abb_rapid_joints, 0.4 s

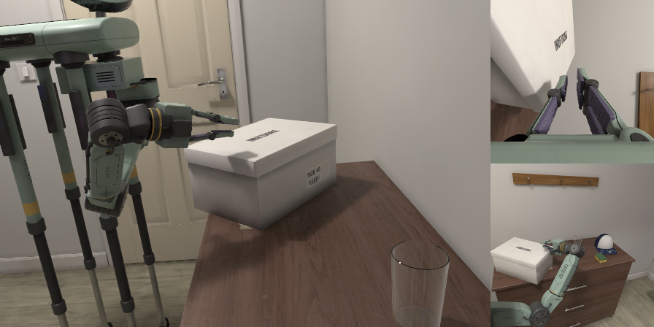R joints 97 61 -28 83 116 -99 46, 537 -437 1061, 82 53 -22, 20 10 97, 16. Torso joints 606. Camera 618 -1272 1255, -5 95 -32, 100 3 -9
MoveAbsJ [97.2,61.2,-27.6,83.3,115.7,-98.6,46.2], vmax, fine, tool0;
g_MoveTo 16.0;
Set_torso [606.5];

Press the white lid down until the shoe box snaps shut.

MoveAbsJ [99.7,60.5,-34.7,106.6,101.9,-91.2,67.4], vmax, fine, tool0;
g_MoveTo 7.8;
